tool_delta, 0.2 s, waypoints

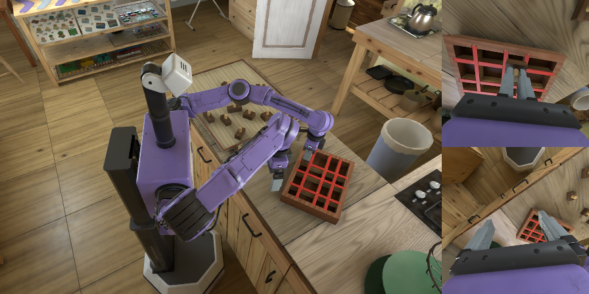R 161 731 522, 0 100 0, -10 0 100, 94. L 377 929 762, 0 100 0, 49 0 87, 14. Base. Camera 1067, 0 75 66, 100 0 0

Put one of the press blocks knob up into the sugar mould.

R500500500 L499500520500500499495 B500500500
